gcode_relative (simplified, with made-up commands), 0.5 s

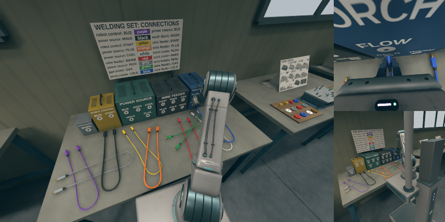R 655 -303 59, 50 2 -87, 4 -100 0, 15. Base. Camera 3 126 681, 71 -21 -67, -29 -96 0

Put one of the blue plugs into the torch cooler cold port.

G91 G1 X-0.8 Y-1.5 Z-0.1 A-0.1 B0.3 C0.0 S28.7
